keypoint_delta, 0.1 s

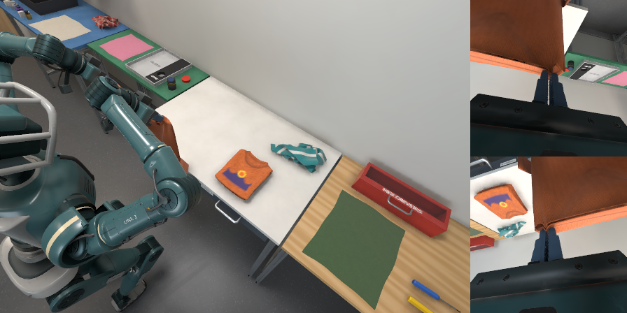R -197 547 554, 39 79 47, -77 -1 64, 3. L -390 547 713, 39 80 46, -77 0 64, 5. Base. Camera 1690, 7 80 60, 100 -9 0

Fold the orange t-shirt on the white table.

R505522507490509492496509486 L505523506488509494495509488
